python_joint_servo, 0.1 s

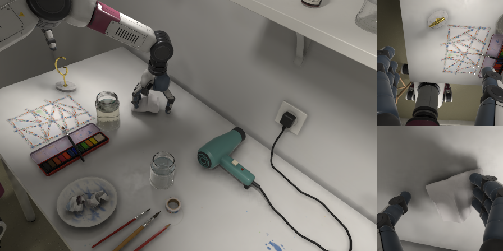R joints 136 -9 -38 61 -133 65 29, 752 -332 769, -2 4 -100, -49 87 5, 96, tips 0 -55 145, 23 52 147, 0 58 146, -23 59 146. L joints 148 7 84 94 120 86 -6, 527 -57 977, 0 0 -100, 0 -100 0, 126, tips 0 76 145, 23 -74 147, 0 -74 147, -23 -74 147. Torso joints 68. Camera 174 -947 1481, 58 45 -68, 69 -71 13
right.servo_j([2.378, -0.150, -0.669, 1.063, -2.328, 1.127, 0.497])
right.gripper.move(0.096)
right.move_thumb(0.000, -0.055, 0.145)
right.move_index(0.023, 0.052, 0.147)
right.move_middle(0.000, 0.058, 0.146)
right.move_ring(-0.023, 0.059, 0.146)
left.servo_j([2.576, 0.130, 1.465, 1.637, 2.091, 1.510, -0.108])
left.gripper.move(0.126)
left.move_thumb(0.000, 0.076, 0.145)
left.move_index(0.023, -0.074, 0.147)
left.move_middle(0.000, -0.074, 0.147)
left.move_ring(-0.023, -0.074, 0.147)
torso.move(0.068)

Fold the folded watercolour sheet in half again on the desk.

right.servo_j([2.396, -0.160, -0.672, 1.084, -2.335, 1.125, 0.472])
right.gripper.move(0.089)
right.move_thumb(0.000, -0.054, 0.145)
right.move_middle(0.000, 0.053, 0.147)
right.move_ring(-0.023, 0.058, 0.146)
left.servo_j([2.573, 0.130, 1.463, 1.636, 2.090, 1.508, -0.109])
